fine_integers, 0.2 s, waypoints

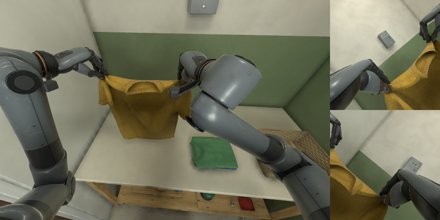R 527 -11 1276, 55 16 -82, 79 22 57, 0, tips 16 39 124, 24 50 125, 6 51 125, -13 48 121. L 523 265 1277, 52 -23 -82, -75 33 -57, 0, tips 15 -40 125, 24 -54 126, 6 -52 126, -13 -47 121. Base. Head 6 43. Camera 141 8 1490, 72 7 -69, 10 -99 0
52674,-1062,127643,16243,21534,6790,0,1554,3862,12413,2371,4984,12474,560,5064,12482,-1260,4753,12128,52348,26494,127727,-14843,22853,-7140,0,1546,-3998,12503,2405,-5380,12591,560,-5203,12637,-1258,-4720,12110,0,0,0,1008,7516

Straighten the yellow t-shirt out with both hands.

51973,-1040,127972,16206,21480,6830,31,2098,6987,10973,2185,3150,11621,560,4145,12026,-1271,4821,12124,51647,26539,128048,-14800,22797,-7178,0,2137,-7471,10940,2197,-3284,11662,560,-3968,11992,-1308,-4781,12108,-3964,0,7,1025,7536
